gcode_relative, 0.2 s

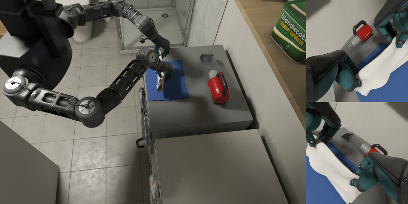R 605 86 975, 0 -1 -100, 89 46 -1, 0, tips 21 31 123, 21 48 125, 4 43 124, -13 47 122. L 567 235 975, 1 -1 -100, -100 -5 -1, 4, tips 11 -27 123, 21 -45 124, 4 -47 125, -12 -47 122. Base. Camera 674 -650 1873, -9 53 -84, 98 19 1

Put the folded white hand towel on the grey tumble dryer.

T2 G91 G1 X0.0 Y0.0 Z0.0 A0.0 B0.0 C0.0 S0.0
